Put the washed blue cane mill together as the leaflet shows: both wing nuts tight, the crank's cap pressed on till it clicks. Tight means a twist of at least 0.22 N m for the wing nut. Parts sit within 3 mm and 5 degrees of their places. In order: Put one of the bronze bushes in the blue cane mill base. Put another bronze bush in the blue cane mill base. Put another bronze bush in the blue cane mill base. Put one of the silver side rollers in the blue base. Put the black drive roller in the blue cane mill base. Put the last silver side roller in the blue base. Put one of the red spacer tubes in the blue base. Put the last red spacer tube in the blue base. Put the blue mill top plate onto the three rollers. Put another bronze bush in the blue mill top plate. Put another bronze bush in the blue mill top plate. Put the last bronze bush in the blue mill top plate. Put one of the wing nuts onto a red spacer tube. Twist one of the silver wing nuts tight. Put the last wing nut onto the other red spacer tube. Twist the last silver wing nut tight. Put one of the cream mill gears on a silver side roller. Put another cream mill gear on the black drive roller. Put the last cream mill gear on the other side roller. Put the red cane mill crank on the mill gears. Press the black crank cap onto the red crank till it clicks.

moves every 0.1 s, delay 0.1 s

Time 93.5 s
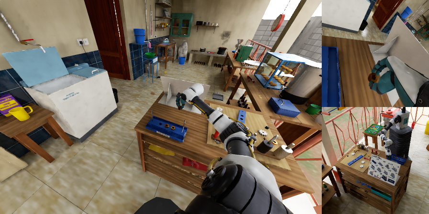C538 R541622414500600500463500593025t515526624i524565625m506565625r490543556l478542551e580586317 E460536

B496508514
hold
hold
hold
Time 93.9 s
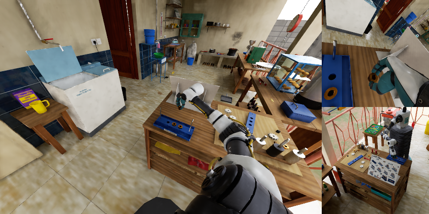C538 R541622414500600500464500593025t515526624i524565625m506565625r490543556l478542551e579586317 E460536

hold
hold
hold
hold
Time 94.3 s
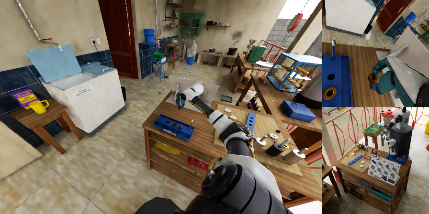C538 R541622413500600500464500593025t515526624i524565625m506565625r490543556l478542551e579586316 E460536

hold
hold
hold
R492501491500501500500
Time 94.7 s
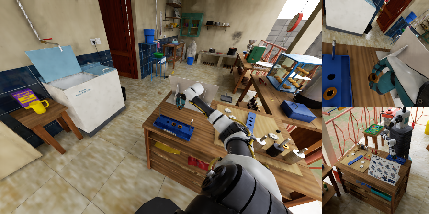C538 R541622413500600500464500593025t515526624i524565625m506565625r490543556l478542551e579586316 E460536

R483504484500502500500
R474509477500504499500
R469511473500505500500
R465514470500505500500
